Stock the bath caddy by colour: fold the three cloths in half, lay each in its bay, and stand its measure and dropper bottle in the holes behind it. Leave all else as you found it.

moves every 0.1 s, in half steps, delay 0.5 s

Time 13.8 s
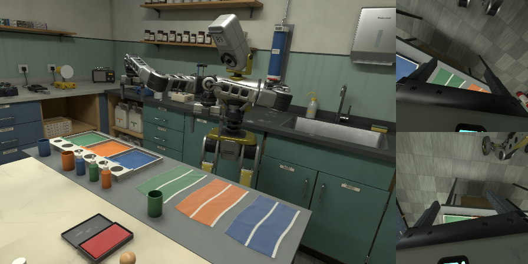C518 R412571595500600500596500473110e455536540 L513584505500600500596500474110e584541499

hold
L501500497500502500500
L505500496500506500497
L510498492501510502500
L515496488499518503497
L519496482499524503500
L524496478499528503496
L525494475499530503500
L525494475499530503497
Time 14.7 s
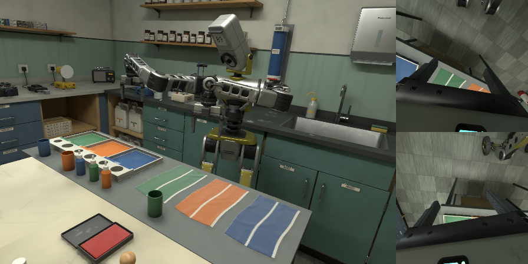C518 R412571595500600500596500473110e455536540 L514584504500600500595500470107e585541498

L525494475499530503500
L525496475499530503497
L525496475499530503500
L525496475499532503497
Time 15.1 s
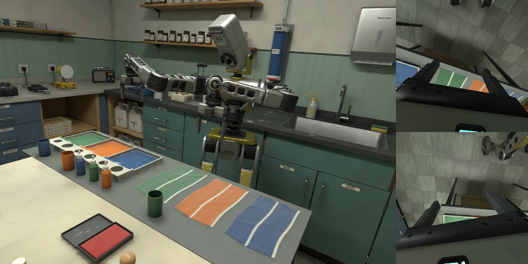C518 R412571595500600500596500473110e455536540 L519583500497600500587502452100e591541497

L526496477499532503500
L524496478501530502497
L524496478501530502500
L526496477499530503496
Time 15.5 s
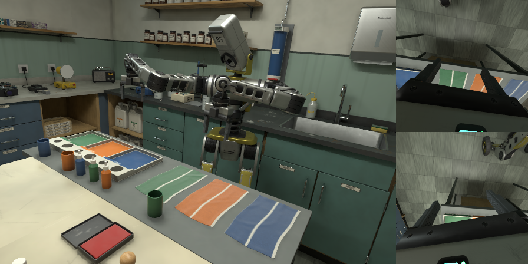C518 R412571595500600500596500473110e454536540 L524582495495600500574503433094e598542496

L526494477499530503500
L523494476499530503497
L523494476499530503500
L524496478499530503497
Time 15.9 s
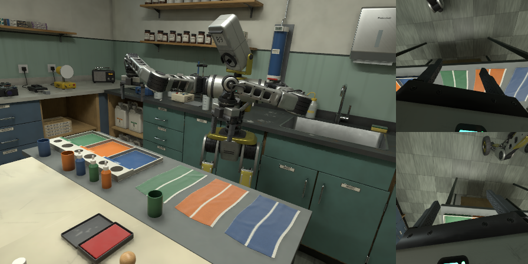C518 R412571595500600500596500473110e454536540 L529581490493600501557505418088e603542495

L526494477499530503500e524494501
L526494477499530503497
L526494477499530503500
L526498477500530504496
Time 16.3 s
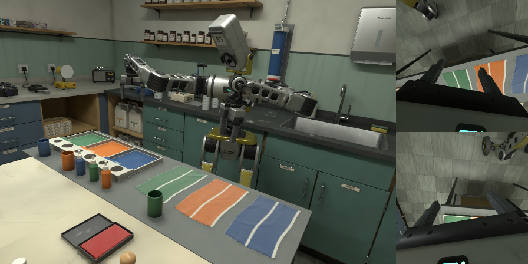C518 R412571595500600500596500473110e455536540 L535580485491600502537505407081e608543495

L526496477500530504500
L526494477499532503497
L526494477499532503500
L526496477499530503497
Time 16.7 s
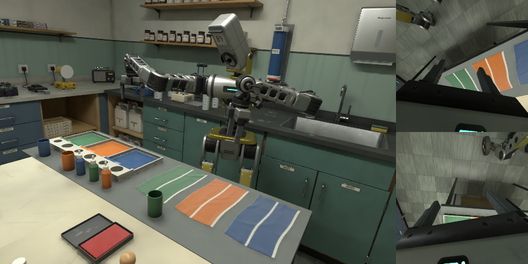C518 R412571595500600500596500473110e455536540 L540579480490599503515505401075e613542496

L526496477499530503500
L526494477499530503497
L526494477499530503500
L526496477499530503497
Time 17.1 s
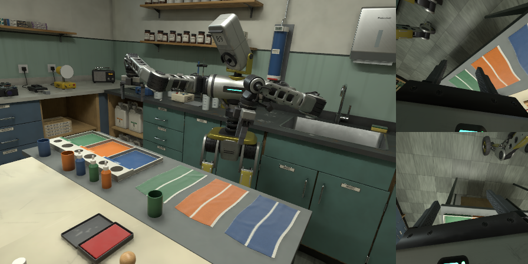C518 R412571595500600500596500473110e455536540 L546578475488599505491504400068e617543496

L526496477499530503500
L526496477499530503496
L526496477499532503500
L526496477499532503500
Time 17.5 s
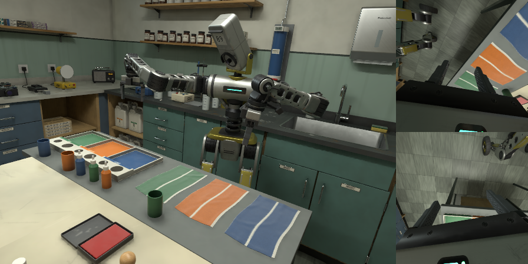C518 R412571595500600500596500473110e455536540 L551577470487599507470503405062e620543497

L524496478499528503500
L520496479499524503497
L516496485499518503500
L512496491498512501500
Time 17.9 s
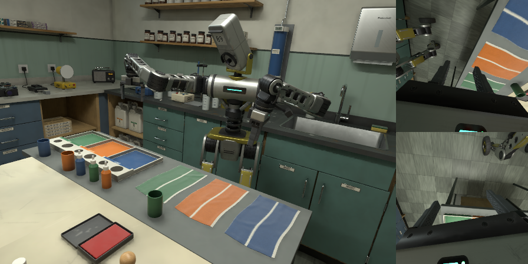C518 R412571595500600500596500473110e455536540 L557576466487599510448502414055e622543497

L507498495500508500500
hold
L500500500500500500500
hold
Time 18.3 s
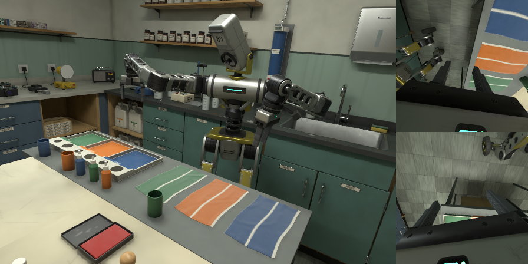C518 R412571595500600500596500473110e455536540 L561575461487598512434500425052e622542497

L500500500
R501498502503500501500
R500494504505500502500e506494498
R497488508512498504500e514486492 Le500494500
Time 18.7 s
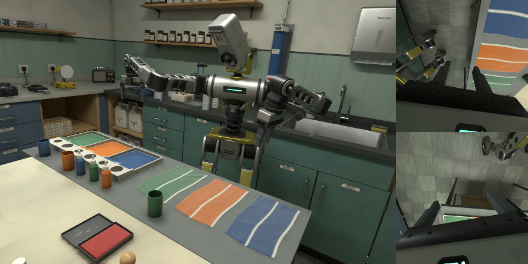C518 R412571595500600500596500473110e455536540 L562575461487598512431500427052e622542497

R496482512519496505500e521482488 L500500500
R496474517526496507500e526494484
R496470519531496509497
R497466514534496510500
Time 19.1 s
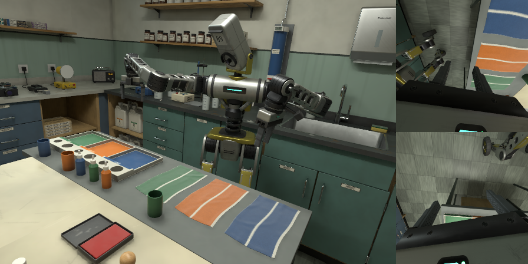C518 R412571595499600502596501473110e455535540 L562575461487598512431500427052e623542497

R498462511534494510500
R498464511534494510500
R497464510534494510500
R498462505534494510500
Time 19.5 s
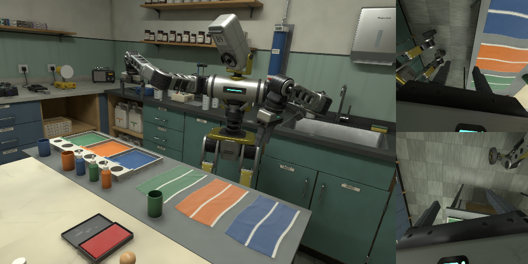C518 R411566598494598520597511477107e460535537 L562575461487598512431500427052e623542497

R500462500534492510497
R501460497532492511507
R500460496532492511500
R499458492532492511500
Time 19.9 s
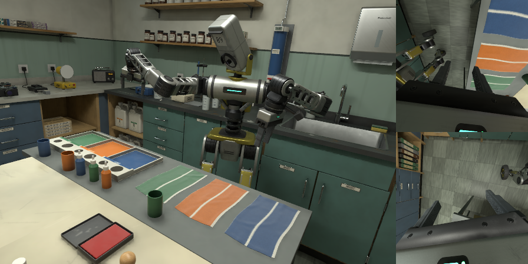C518 R410558601485589543596523486107e465542533 L562575461487598512431500427052e623542497

R499458487534490510500
R501458485535490512500
R502460482533490513496
R503460480530490512500
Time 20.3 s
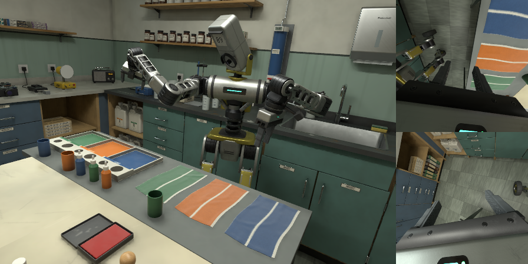C518 R410549600475575562594533498104e471550531 L562575461487598512431500427052e623542497

R505460479532490511500
R506458476533490513500
R504458473531490514500
R506458470531490514500
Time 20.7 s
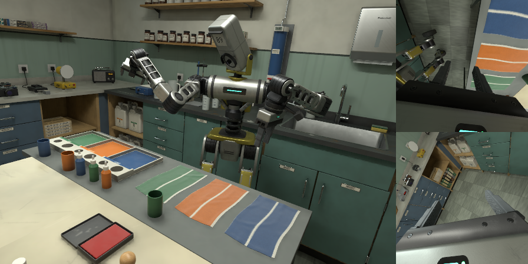C518 R410540597464555575591540514100e477559530 L562575461487598512431500427052e623542497

R507458469531490514497
R509458467531490514507
R510458466531490514500
R512458463531490514500
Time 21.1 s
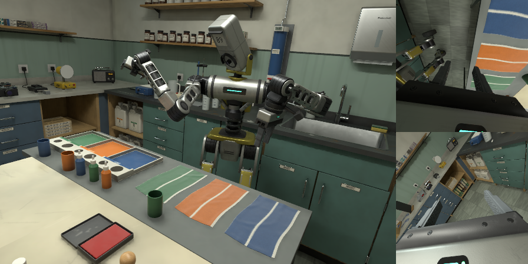C518 R412531592454532583585543531100e482568531 L562575461487598512431500427052e623542497

R512458463532490516504
R513456463532490516500
R515456462532490516500
R517454461530490516500
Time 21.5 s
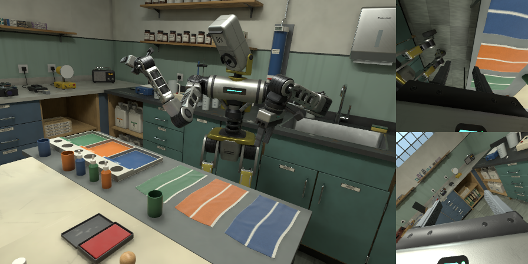C518 R413522585445508583578542547100e486576533 L562575461487598512431500427052e623542497

R517454461530490516500
R520454458531490518500
R522456457531492518497
R526456456529492519507
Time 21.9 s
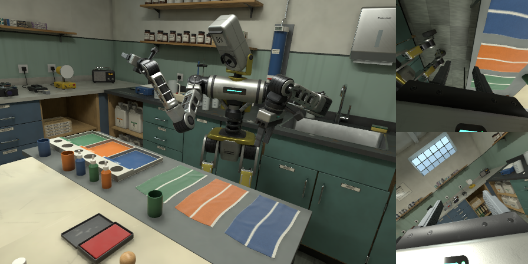C518 R416513577440483578569538562094e488583537 L562575461487598512431500427052e623542497

R528458455529492519500
R531460454529492521500
R531460454529492521500
R533460451529494521500
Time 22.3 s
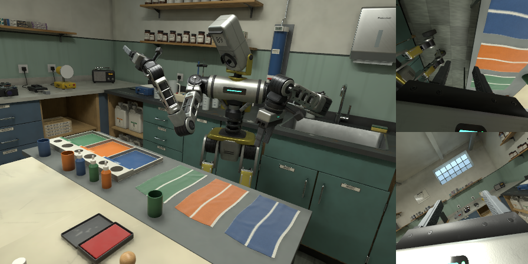C518 R421503568438459567560531574091e489589541 L562575461487598512431500427052e623542497

R536462450529494521497
R540466448529494521500
R543468449528494522500
R543470451528496523500
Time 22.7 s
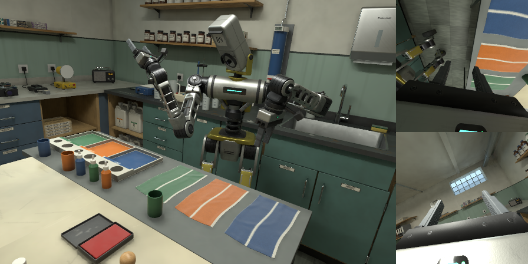C518 R427494558442437552551522583091e487594545 L562575461487598512431500427052e623542497

R545474450528496523500
R547478450528496523500
R549480449526496524497
R551484448526496524507
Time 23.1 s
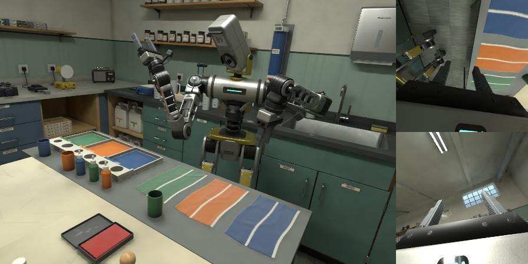C518 R436487547452420535545511589088e484597549 L562575461487598512431500427052e623542497

R551488450526496524500
R552492452526498524500
R554496451526498524500
R554498451526498524500
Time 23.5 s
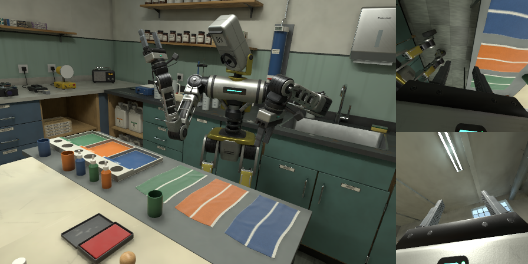C518 R446482536466407516541500591084e478599553 L562575461487598512431500427052e623542497

R554500451525498527497
R555504453525498527507
R553510454525498527500
R554512456525498527500
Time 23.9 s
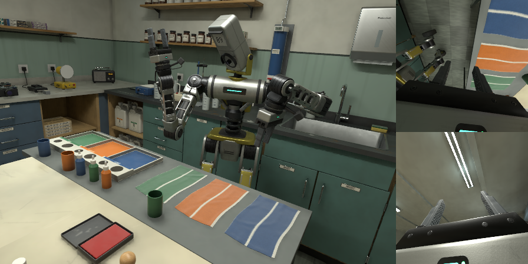C518 R457480526483402497540490591085e472600557 L562575461487598512431500427052e623542497

R554516456525500527500
R552520456523500527500
R553524458523500527496
R549530460523500527500
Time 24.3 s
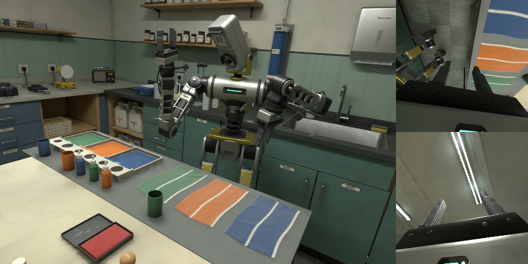C518 R469481516502402478542481589082e464598561 L562575461487598512431500427052e623542497

R548532462523498527500
R534526472519500521500
hold
hold
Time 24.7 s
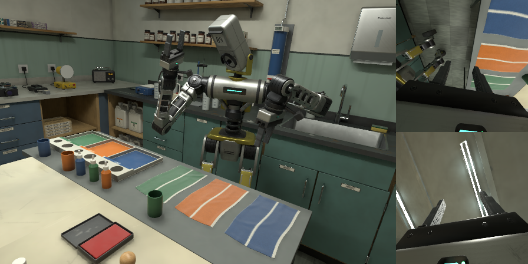C518 R480485506520410461546474585078e455594566 L562575461487598512431500427052e623542497

R500500500
hold
R512510491507500506500
R527526477515498518503
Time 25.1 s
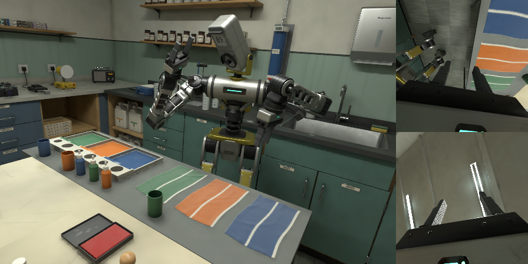C518 R487490500532419451550470581078e449590569 L562575461487598512431500427052e623542497

R537540469521498526500
R535546469522500528494
R534548472523500527500
R534550472524500529500
R531552475524500529500
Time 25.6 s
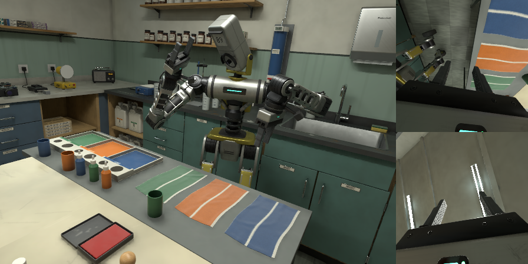C518 R489492499535422448551469580079e446588570 L562575461487598512431500427052e623542497

R527556477522500528500
R524558480522498528500
R523558482524498529496
R518556486523500527500
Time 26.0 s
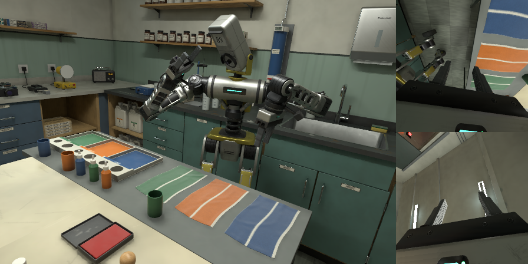C518 R497501493549440437557467575075e436576576 L562575461487598512431500427052e623542497

R517554489521500526500
R513554491520498524500
R510552492519498523500
R508550493519498521500
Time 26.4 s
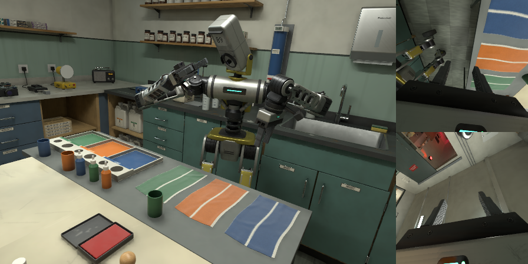C518 R502513488560463429563468571072e428559580 L562575461487598512431500427052e623542497

R509552495519498523503
R509554496520498524500
R507556497520496524493e522410496
R506560498523496526500
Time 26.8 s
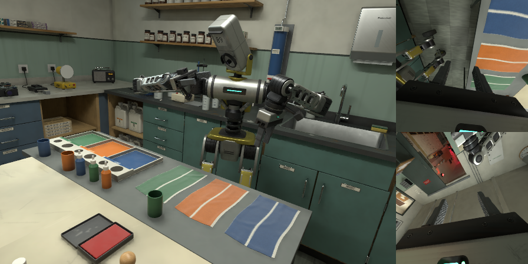C518 R505525485565485426569470566071e426541583 L562575461487598512431500427052e623542497

R506562500525496527497
R505560502525496527500
R504558505523494527500e549426481
R505556507523492527500e537456479
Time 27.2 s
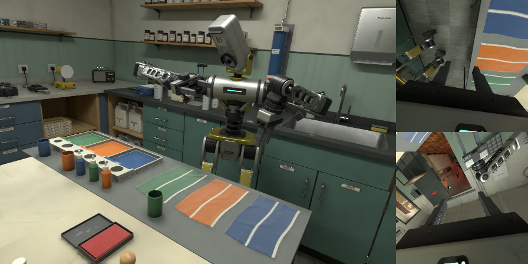C518 R507535484567506426572472564074e429523583 L562575461487598512431500427052e623542497

R505552507523492526496e527472477
R505550509525492525500e527476475
R507548512525490527500e529478474
R505544513523490527500e532476473
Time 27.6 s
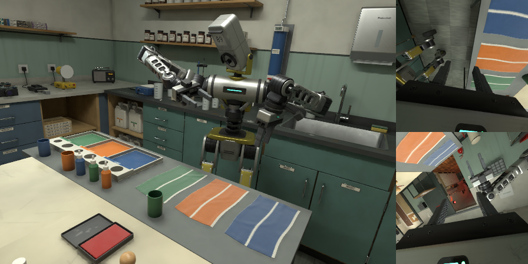C518 R508548485566531432575476562066e439504580 L562575461487598512431500427052e623542497

R503540514521490526497e535474474
R503536514521490526500e539474472
R503534514522490528500e541476473
R501528515520490529500e542478475
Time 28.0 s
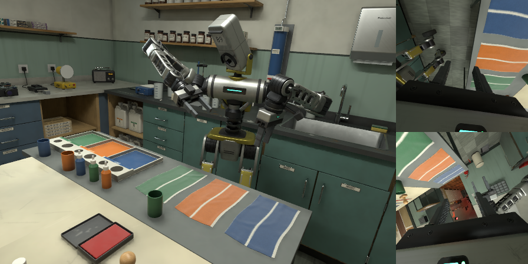C518 R509559486562554444575479563062e445499575 L562575461487598512431500427052e623542497

R498524516520490529496e544478476
R496520512518492530500e548476475
R501516508518492530500e556476472
R513512501516492530500e569478467
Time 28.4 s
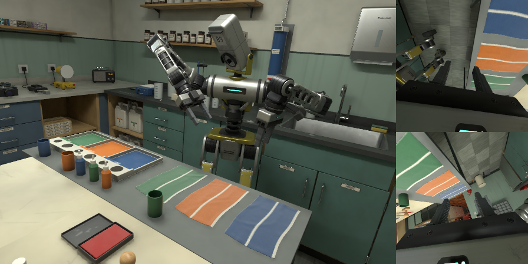C518 R510567489553574458574484566059e452494569 L562575461487598512431500427052e623542497

R524510495517492532497e580482463
R534506489517494532507
R544504485515494528500
R554504479508496516500
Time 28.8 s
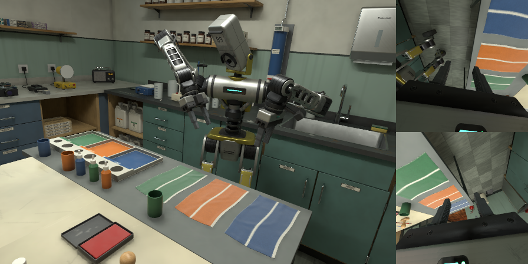C518 R510572492538588472572491569055e463489564 L562575461487598512431500427052e623541497

R564502471502498506500
R575500462
R587500458
R589500457
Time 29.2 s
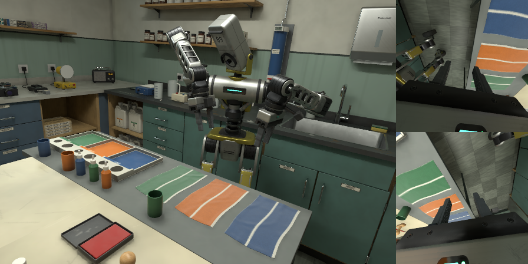C518 R515574491517597486570498572052e481486555 L562575461487598512431500427052e623542497

R577500462
R556500472
R534500483
R514498492e505512490
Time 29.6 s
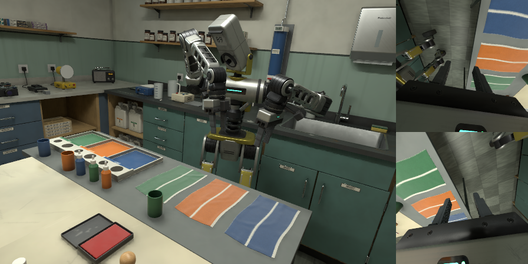C518 R530574484513599488568500573052e494491547 L562575461487598512431500427052e623542497

R503498497
R499500498
hold
B502500500
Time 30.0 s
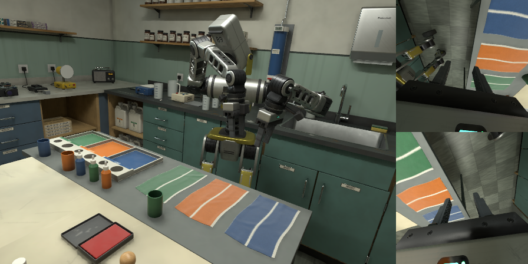C518 R545574477513599488568500573052e504496542 L562575461487598512431500427052e623542497

B511500498
B525500496
B540500494
B551500493
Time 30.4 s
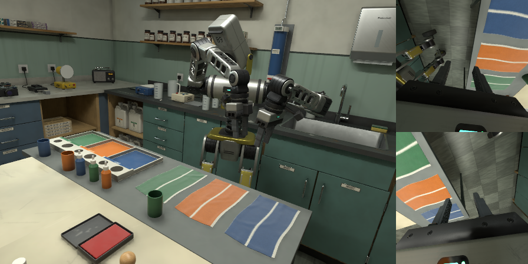C518 R546574476513598488568500573052e503497541 L562575461487598512431500427052e623542497

B557499492
B558499492
B553500492
B543500493
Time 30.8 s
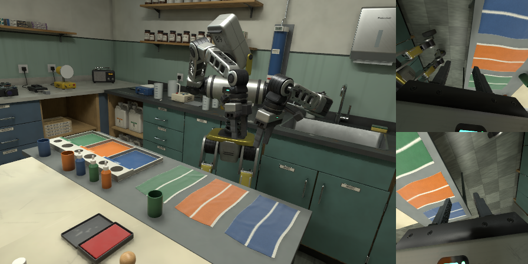C518 R542574468513598488569500572052e500497533 L558574452487599512431500428052e619542488

B529500495
B514500498
B510500507
B520500522
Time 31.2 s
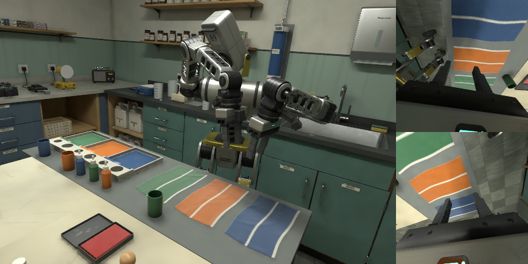C518 R532574444513598488571500571052e492497511 L548575428488598512429500430052e610542463

B536501537
L501506491 B546502546
R502504495 L502504495 B548502547
B541501540
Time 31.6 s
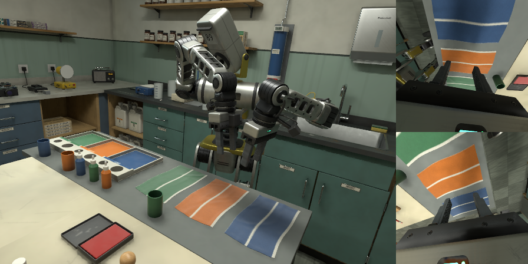C518 R529574436512598488571500570052e489497503 L545575420488598512429500430052e607542454

R501498504 B526501526
R497498503
L498496505
hold
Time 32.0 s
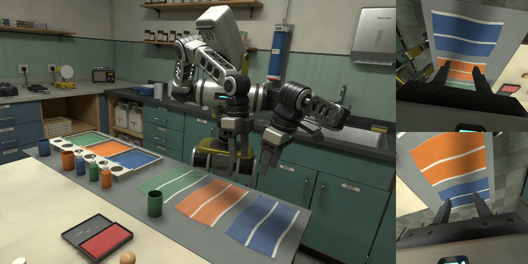C518 R540574418514598489562500579052e492497480 L557575404486598511438500422052e615542446

hold
hold
hold
hold
